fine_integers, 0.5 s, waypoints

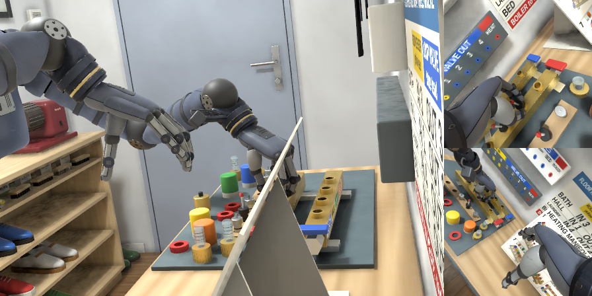R 457 -219 215, 0 0 -100, 98 20 0, 96, tips 15 -12 123, 21 106 124, 4 106 125, -13 107 122, -28 104 102. L 625 24 77, 4 -2 -100, -86 50 -4, 15, tips 14 -31 124, 24 -60 125, 6 -61 124, -10 -43 56, -22 -42 51. Base. Camera 688 -990 399, -15 97 -21, 98 12 -14
45665,-21856,21510,19851,24323,32,9600,1496,-1198,12308,2110,10567,12423,396,10620,12530,-1254,10670,12162,-2815,10437,10222,62479,2421,7722,-15527,27045,-530,1503,1449,-3058,12432,2402,-5997,12512,565,-6124,12401,-973,-4263,5555,-2197,-4175,5094,0,0,0

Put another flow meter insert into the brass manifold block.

45873,-21762,21527,19883,24334,-26,9600,1493,-1193,12310,2112,10562,12425,393,10616,12531,-1256,10666,12164,-2816,10434,10224,62244,2496,10061,-15472,27156,-402,3144,1443,-2373,12427,2397,-6982,12502,563,-7147,12528,-973,-4213,5855,-2197,-4025,5444,28,0,-2
